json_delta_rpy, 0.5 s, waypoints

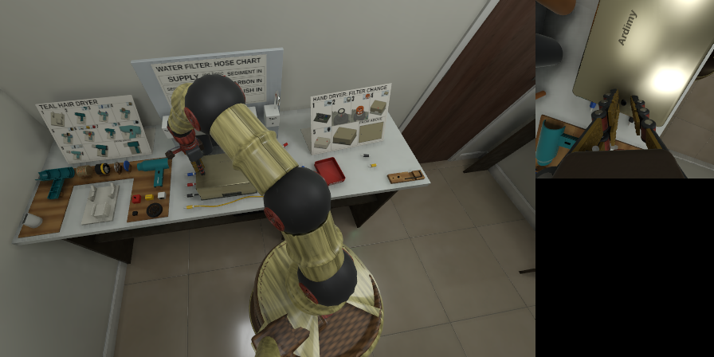R 670 117 128, 0 0 -100, -100 -5 0, 20. Head -32 59. Camera 39 158 987, 43 -27 -86, -52 -85 0

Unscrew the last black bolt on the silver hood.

{"arm": {"position": {"x": 0.5, "y": 1.3, "z": -0.6}, "rotation": {"roll": 0.2, "pitch": 0.0, "yaw": -62.6}, "grip": 0.00}}
